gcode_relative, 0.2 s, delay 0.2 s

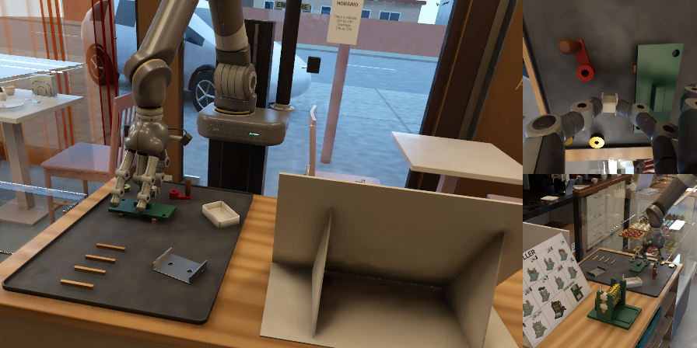R 486 -113 46, 0 0 -100, 100 -10 0, 17, tips 0 -22 175, 30 106 171, 0 18 177, -30 111 168. Base. Camera 1291 245 464, -91 -10 -39, -14 99 9

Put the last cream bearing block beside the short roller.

G91 G1 X2.7 Y44.5 Z27.3 A-0.1 B-0.1 C-9.5 S2.3
M100 (thumb) 0.0 -1.0 0.5
M100 (ring) 0.0 -4.0 2.4
